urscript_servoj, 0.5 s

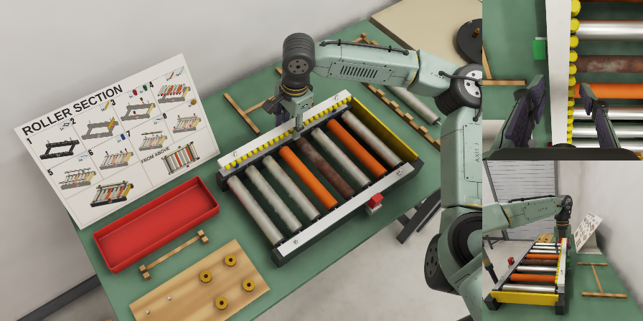R joints 48 110 -81 97 110 -96 141, 725 33 968, 0 0 -100, -100 -1 0, 50. Torso joints 618. Base. Camera 236 486 1815, 46 -29 -84, -55 -84 -2
servoj([0.8336, 1.9120, -1.4106, 1.6913, 1.9255, -1.6817, 2.4689])
rq_move(149)
set_torso([0.618])
set_base([0.000, 0.000, 0.0000])

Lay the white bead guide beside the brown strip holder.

rq_move(213)
set_base([0.000, 0.000, -0.0001])
